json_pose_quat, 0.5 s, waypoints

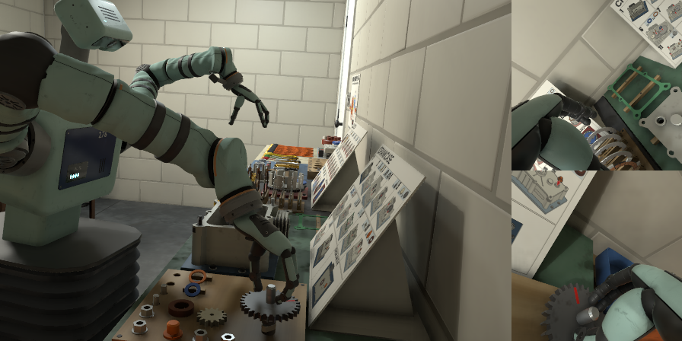R 605 -254 948, 0 0 -100, 93 -36 0, 30, tips 13 18 104, 18 60 105, 3 61 105. L 353 423 1132, 0 0 -100, -99 -16 0, 81, tips 13 10 103, 18 -89 104, 3 -90 105. Camera 741 -872 1241, -26 95 -18, 96 28 6
{"right": {"position": [0.605, -0.254, 0.948], "rotation": [0.002, -0.823, -0.568, 0.002], "gripper": 0.030, "thumb": [0.013, 0.018, 0.104], "index": [0.018, 0.060, 0.105], "middle": [0.003, 0.061, 0.105]}, "left": {"position": [0.353, 0.423, 1.132], "rotation": [0.001, 0.760, -0.649, 0.001], "gripper": 0.081, "thumb": [0.013, 0.010, 0.103], "index": [0.018, -0.089, 0.104], "middle": [0.003, -0.090, 0.105]}}

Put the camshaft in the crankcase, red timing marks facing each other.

{"right": {"gripper": 0.013, "thumb": [0.013, 0.027, 0.105], "index": [0.018, 0.050, 0.106], "middle": [0.003, 0.051, 0.105]}}
